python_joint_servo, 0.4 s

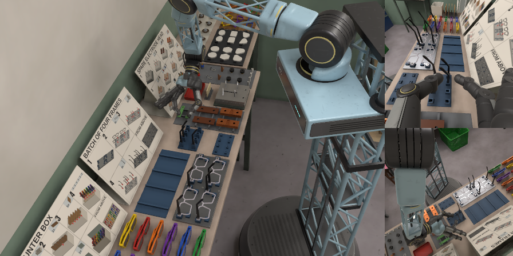R joints 36 81 -25 90 -108 -82 93, 511 -322 151, 30 76 -57, 93 -37 -1, 24, tips 0 -25 176, 30 124 158, 0 23 178, -30 125 157. Torso joints 853. Camera 528 1028 1390, -2 -71 -71, -99 10 -7
arm.servo_j([0.636, 1.409, -0.432, 1.564, -1.880, -1.425, 1.620])
arm.gripper.move(0.024)
arm.move_thumb(0.000, -0.025, 0.176)
arm.move_index(0.030, 0.124, 0.158)
arm.move_middle(0.000, 0.023, 0.178)
arm.move_ring(-0.030, 0.125, 0.157)
torso.move(0.853)

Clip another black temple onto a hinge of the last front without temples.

arm.servo_j([0.644, 1.493, -0.410, 1.500, -1.843, -1.395, 1.609])
arm.gripper.move(0.025)
arm.move_thumb(0.000, -0.025, 0.175)
arm.move_index(0.030, 0.126, 0.156)
arm.move_middle(0.000, 0.022, 0.178)
